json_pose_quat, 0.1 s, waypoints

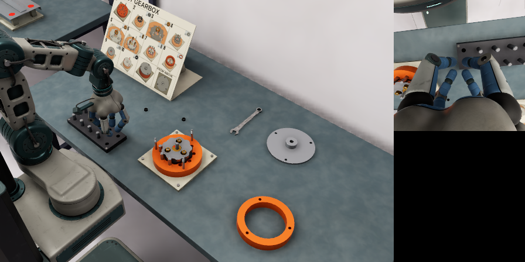R 301 133 953, -1 -1 -100, 77 63 -1, 23, tips 0 -21 157, 21 0 157, 0 21 157, -21 0 158. Base. Camera -242 -740 1966, 52 46 -72, 67 -74 0
{"arm": {"position": [0.301, 0.133, 0.953], "rotation": [0.001, -0.428, -0.904, 0.005], "gripper": 0.023, "thumb": [0.000, -0.021, 0.157], "index": [0.021, 0.000, 0.157], "middle": [0.000, 0.021, 0.157], "ring": [-0.021, 0.000, 0.158]}, "base": [0.000, 0.000, 0.000]}

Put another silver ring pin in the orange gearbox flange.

{"arm": {"position": [0.289, 0.187, 0.940], "rotation": [0.002, -0.424, -0.906, 0.001], "thumb": [0.000, -0.021, 0.156]}}
